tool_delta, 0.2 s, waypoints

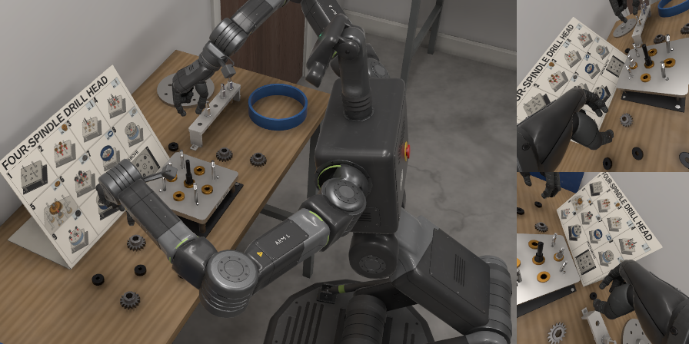R -174 1226 1532, -1 100 0, -98 -1 -20, 12, tips 15 28 124, 15 65 126, 6 44 74, -10 40 66, -22 39 60. L -294 1249 1198, 0 100 0, 37 0 -93, 34, tips 15 -22 124, 24 -71 125, 6 -71 125, -10 -40 66, -21 -39 60. Camera 1391, 0 68 73, 100 0 0

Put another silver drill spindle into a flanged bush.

R461479507500500500501t500500500i499502500m500500500r500500500l500500500 L500500500500500500501t500500500i500500500m500500500r500500500l500500500
